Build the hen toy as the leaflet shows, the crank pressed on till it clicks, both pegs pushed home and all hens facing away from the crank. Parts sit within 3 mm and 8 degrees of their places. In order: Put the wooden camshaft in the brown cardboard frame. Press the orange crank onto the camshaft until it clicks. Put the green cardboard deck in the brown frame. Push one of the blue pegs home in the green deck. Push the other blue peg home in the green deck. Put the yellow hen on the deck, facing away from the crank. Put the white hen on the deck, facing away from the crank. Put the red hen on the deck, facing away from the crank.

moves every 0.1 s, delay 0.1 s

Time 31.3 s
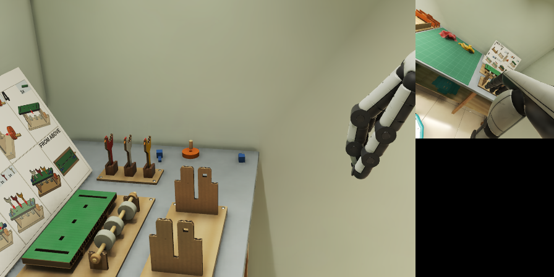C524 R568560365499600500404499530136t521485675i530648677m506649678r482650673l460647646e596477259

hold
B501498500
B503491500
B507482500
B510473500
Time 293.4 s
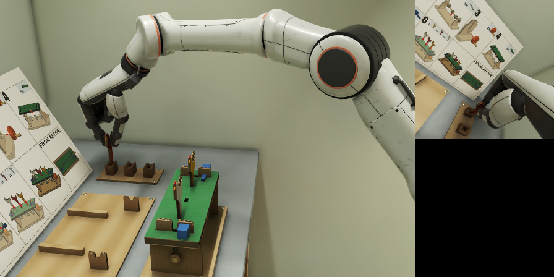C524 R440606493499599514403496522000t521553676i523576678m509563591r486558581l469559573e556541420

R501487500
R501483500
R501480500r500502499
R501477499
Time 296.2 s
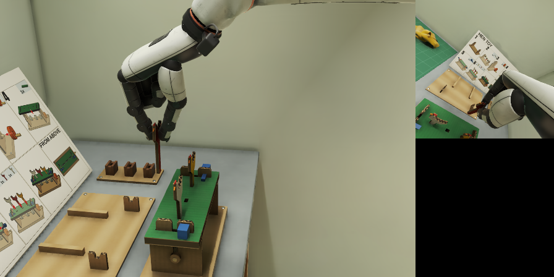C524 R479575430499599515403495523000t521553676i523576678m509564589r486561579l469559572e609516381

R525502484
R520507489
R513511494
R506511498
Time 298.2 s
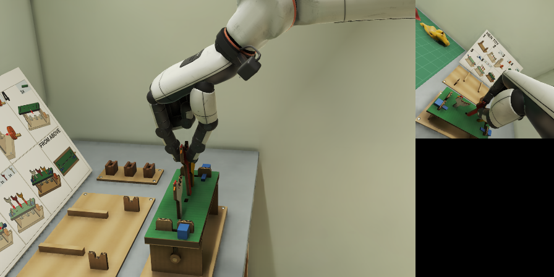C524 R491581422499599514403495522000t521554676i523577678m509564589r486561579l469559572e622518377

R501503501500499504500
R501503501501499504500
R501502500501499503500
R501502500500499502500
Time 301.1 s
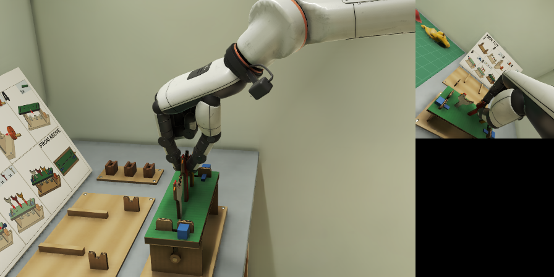C524 R491586422492599515403489520000t521554676i523577678m509564589r486561579l469559572e625519375

R500505500
R501505500t502507498
R501505500
R501505501
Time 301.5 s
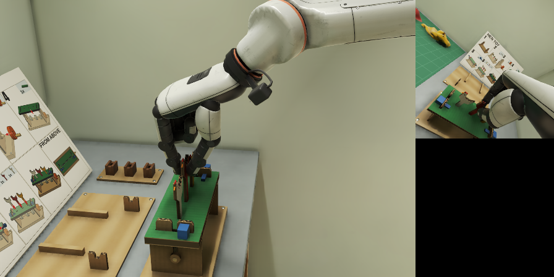C524 R491588422492599515403489520000t521554676i523577678m509564589r486561579l469559572e625519375

R500506501
R500506500
R500505500
R501504500
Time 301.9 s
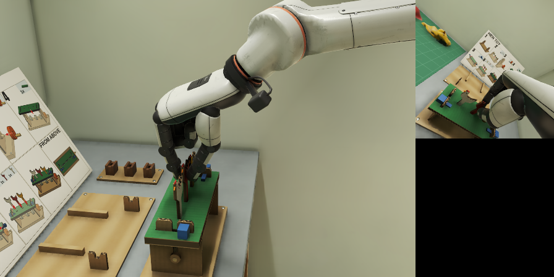C524 R491591422492599515403489520000t522554676i523577678m509564589r486561579l469559572e625518375

R501504500
R500503500
R500502501
hold
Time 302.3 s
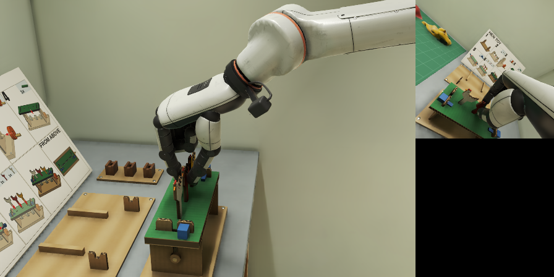C524 R490592422492599515403489520000t522554676i523577678m509564589r486561579l469559572e624518375

R501501500
hold
hold
hold
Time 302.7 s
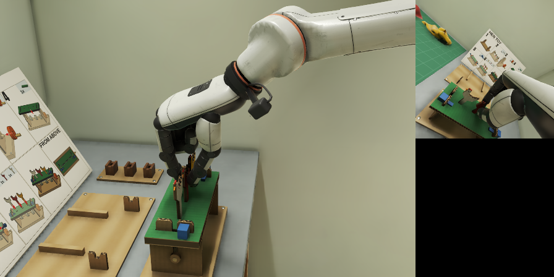C524 R491593422492599515403489520000t522554676i523577678m509564589r486561579l469559572e624518375

Rt501504499i501496499
Rt500501500i500499500
Rt500499500i500501500
Rt500498500i500502500
Rt500498500
Rt500497500i499503500
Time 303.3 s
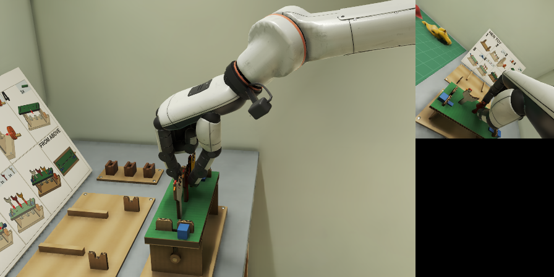C524 R491593422492599515403489520000t521552676i523578679m509564589r486561579l469559572e624518375

Rt500491500i498511500m500499506r500498505l501498504
Rt500488500i498514499l500498505
Rt500491500m500499511r500497510l501498509
Rl501499506
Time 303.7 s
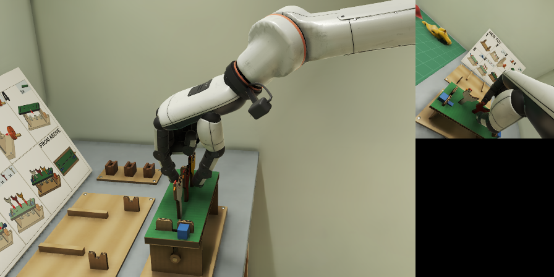C524 R491593422492599515403489520012t521542676i522589678m509563594r486559584l469557576e624518375

Rm499501506r500500505l500500504
Rm499500503r500500503l500500502
Rm500500503r500500503l500500502
Rm500500503
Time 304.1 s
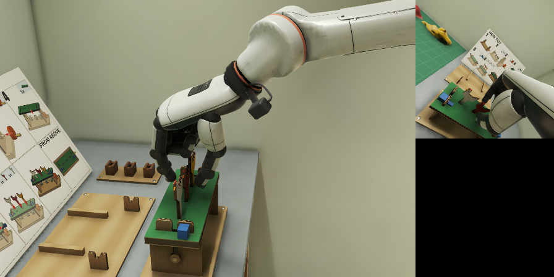C524 R491593422492599515403489520017t521540676i521594678m509562602r486558591l469556582e624518375

Rm500500503r500499502l501499502
Rm500500503
hold
R500497500
R501494500
R501489500t500499500i500501500
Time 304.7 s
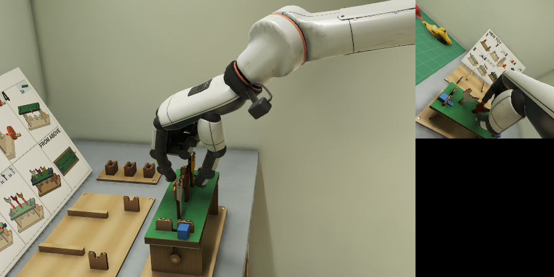C524 R491592422492599515403489520017t521540676i521594678m509562605r486557594l470555584e624518375

R501484499
R500480499t500496500i500504500
R500476500
R500473501t500494500i499505500
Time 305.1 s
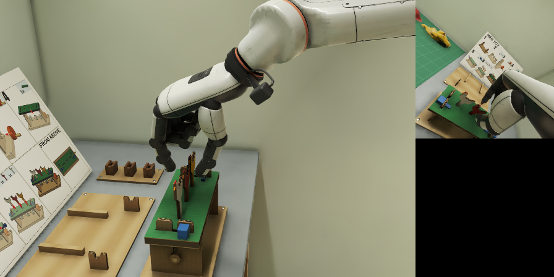C524 R491586422492599515403489520019t521538676i522595678m509562606r486557594l470555584e625519375

R501473503
R502477509t500494500i500505500
R504484516
R507491522t500495500i500505500
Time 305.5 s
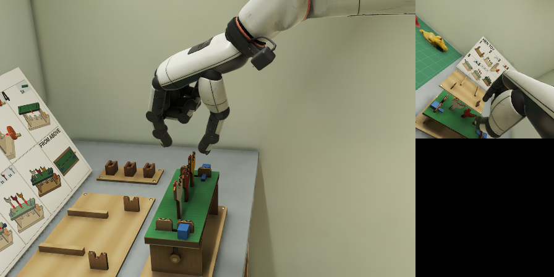C524 R491575423492599515403489520027t521532676i521600678m509562606r486557594l470555584e625519375

R509497526i500504500
R509501527t501495500i500505500
R508502526i500504500
R508502525t501495500i500505500
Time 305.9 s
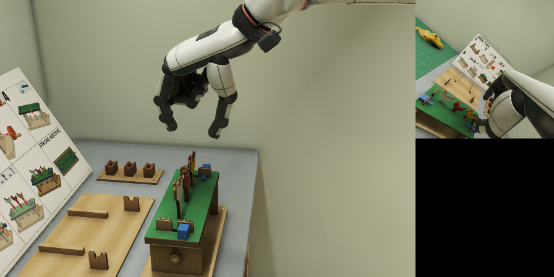C524 R494573434492599514403489520035t521527676i522606678m509562606r486557594l470555584e622518373

R507503525t500495500i500504500
R507503525t500495500i500505500
R507503526t500495500i500505500
R508503526t500496500i500504500
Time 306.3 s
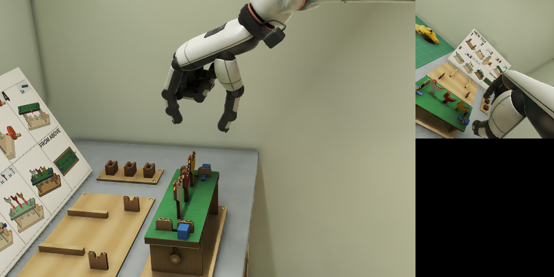C524 R497574444492599514403489520044t522521676i522611678m509562606r486557594l470555584e618518373

R509502525t500495500i500504500
R509502526i500503500
R509502527t500495500i500505500
R508503526i500503500
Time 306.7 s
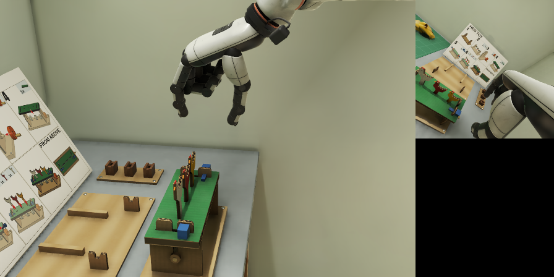C524 R501575456492599514403489520052t522516676i521616678m509562606r486557594l470555584e614517375

R508503525t500495500i500506500
R507503525i500503500
R507502526t500494500i500506500
R507501526t500497500i500503500
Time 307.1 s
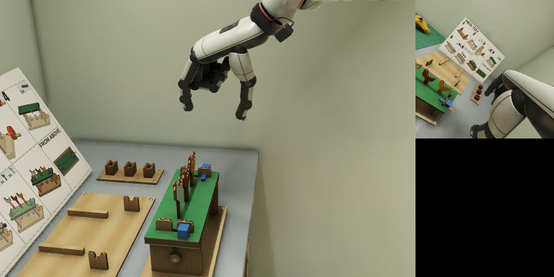C524 R504577467492599514403489520060t522511676i521622678m509562606r486557594l470555584e609516378

R508502526t500494500i500506500
R508502524t500497500i500502500
R506502521t500494500i500506500
R505501516t500497500i500503500
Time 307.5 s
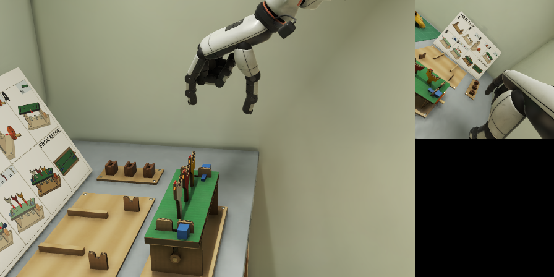C524 R507578478492599514403489520068t522506676i521628678m509562606r486557594l470555584e605516384

R504501512t500493500i500507500
R503499508t500497500i500502500
R502499505t500493500i500507500
R501500503t500490500i500509500
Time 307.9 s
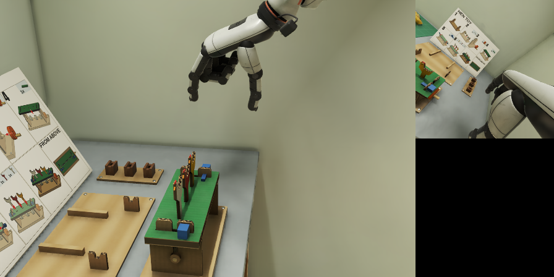C524 R509578484492599514403489520077t522499676i521633678m509562606r486557594l470555584e603516387

Rt500488500i500513499
Rt500490499i501510498
Ri500505499
R501499499
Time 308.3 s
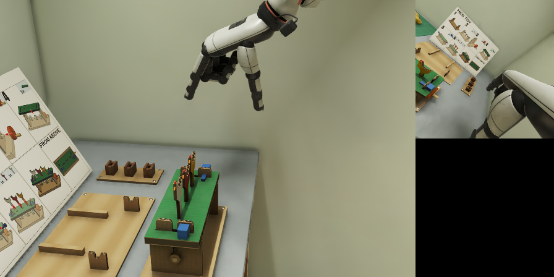C524 R509578485492599515403489520096t521486676i521646677m509562606r486557594l470555584e603516387

hold
hold
R500499499
hold
R501499499
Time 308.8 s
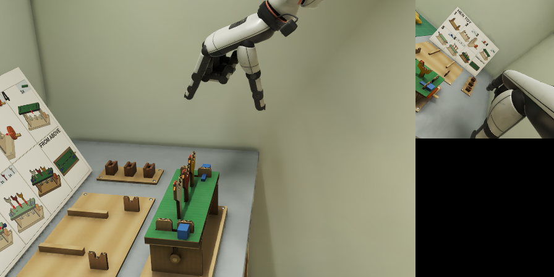C524 R509578485492599515403489520098t521485675i521646677m509562606r486557594l470555584e603516387

hold
hold
hold
hold
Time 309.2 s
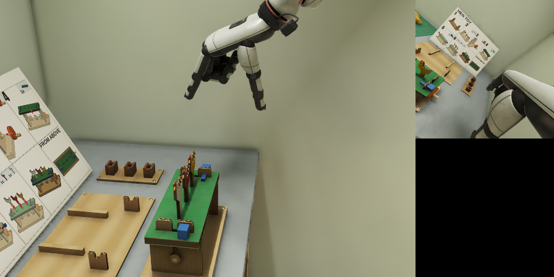C524 R509578485492599515403489520098t521485675i521646677m509562606r486557594l470555584e603516387

hold
hold
hold
hold
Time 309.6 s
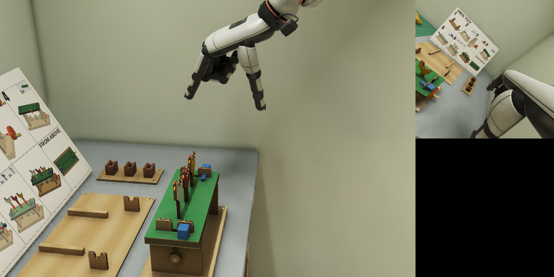C524 R509578485492599515403489520098t521485675i521646677m509562606r486557594l470555584e603516387

hold
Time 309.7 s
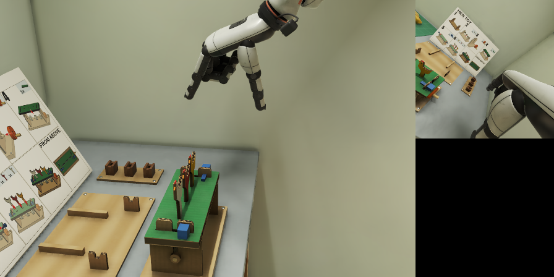C524 R509578485492599515403489520098t521485675i521646677m509562606r486557594l470555584e603516387

hold
hold
hold
hold
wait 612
done
